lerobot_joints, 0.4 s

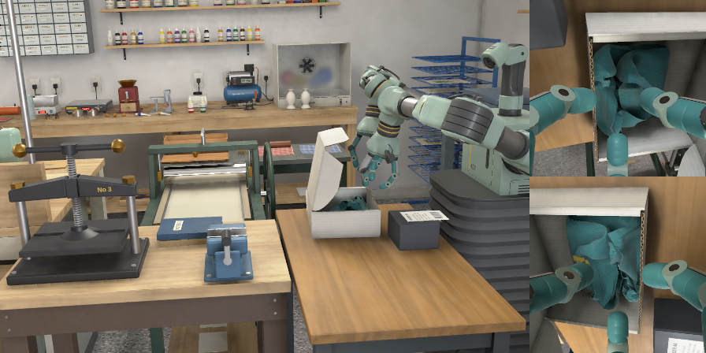R joints 119 34 -96 119 -103 91 95, 436 -81 163, 22 19 -96, -79 61 -6, 43, tips 0 -29 147, 25 15 147, -25 15 146. L joints 118 34 -98 115 -99 88 81, 451 78 157, 18 -21 -96, 89 45 6, 39, tips 0 28 146, 23 -14 146, -24 -14 146. Torso joints 266. Base. Camera 870 1631 622, -7 -96 -27, -100 8 -3
{"right_j1.pos": 119.0, "right_j2.pos": 34.4, "right_j3.pos": -95.6, "right_j4.pos": 119.4, "right_j5.pos": -102.5, "right_j6.pos": 90.5, "right_j7.pos": 95.4, "right_grip.pos": 30, "right_thumb_x.pos": 0.0, "right_thumb_y.pos": -29.4, "right_thumb_z.pos": 146.7, "right_index_x.pos": 25.3, "right_index_y.pos": 14.9, "right_index_z.pos": 146.6, "right_middle_x.pos": -25.5, "right_middle_y.pos": 14.8, "right_middle_z.pos": 146.3, "left_j1.pos": 118.1, "left_j2.pos": 34.0, "left_j3.pos": -97.6, "left_j4.pos": 114.7, "left_j5.pos": -99.4, "left_j6.pos": 88.1, "left_j7.pos": 80.8, "left_grip.pos": 27, "left_thumb_x.pos": 0.0, "left_thumb_y.pos": 27.6, "left_thumb_z.pos": 146.3, "left_index_x.pos": 23.5, "left_index_y.pos": -13.8, "left_index_z.pos": 145.9, "left_middle_x.pos": -23.8, "left_middle_y.pos": -14.0, "left_middle_z.pos": 145.9, "t1.pos": 265.6, "forward.pos": 0.0, "left.pos": 0.0, "turn_left.pos": 0.0}

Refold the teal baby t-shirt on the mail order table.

{"right_j1.pos": 119.0, "right_j2.pos": 34.4, "right_j3.pos": -95.6, "right_j4.pos": 119.4, "right_j5.pos": -102.6, "right_j6.pos": 90.5, "right_j7.pos": 95.4, "right_grip.pos": 30, "right_thumb_x.pos": 0.0, "right_thumb_y.pos": -29.2, "right_thumb_z.pos": 146.6, "right_index_x.pos": 25.7, "right_index_y.pos": 15.1, "right_index_z.pos": 146.5, "right_middle_x.pos": -25.5, "right_middle_y.pos": 14.9, "right_middle_z.pos": 146.3, "left_j1.pos": 116.5, "left_j2.pos": 27.3, "left_j3.pos": -101.1, "left_j4.pos": 111.1, "left_j5.pos": -104.3, "left_j6.pos": 87.9, "left_j7.pos": 82.6, "left_grip.pos": 24, "left_thumb_x.pos": 0.0, "left_thumb_y.pos": 25.5, "left_thumb_z.pos": 146.5, "left_index_x.pos": 22.7, "left_index_y.pos": -13.3, "left_index_z.pos": 146.8, "left_middle_x.pos": -22.2, "left_middle_y.pos": -13.3, "left_middle_z.pos": 146.7, "t1.pos": 265.6, "forward.pos": 0.0, "left.pos": 0.1, "turn_left.pos": 0.0}
